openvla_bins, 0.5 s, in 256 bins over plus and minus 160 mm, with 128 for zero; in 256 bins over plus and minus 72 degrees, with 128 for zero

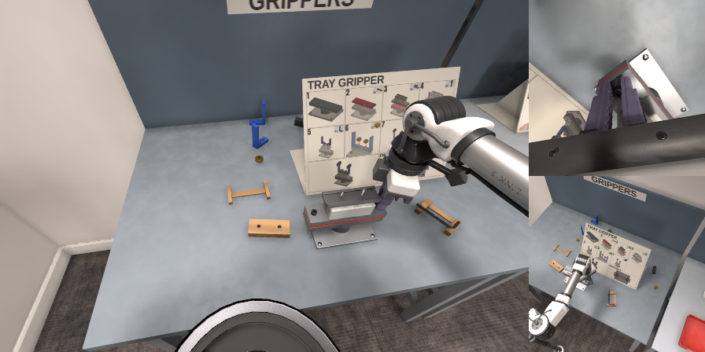R 268 59 549, 0 67 74, -29 71 -64, 12. Base. Camera 528, 0 -68 -74

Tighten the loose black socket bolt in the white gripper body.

128 128 128 128 118 117 62 128 128 128
